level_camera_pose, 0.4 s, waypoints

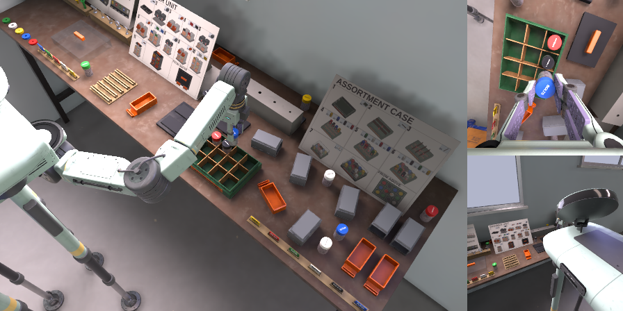R 1 990 753, -1 100 0, 43 0 90, 32. Base. Camera 1143, 0 83 56, 100 0 0
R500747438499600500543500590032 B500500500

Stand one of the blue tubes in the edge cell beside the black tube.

R504752435500600500544500590027
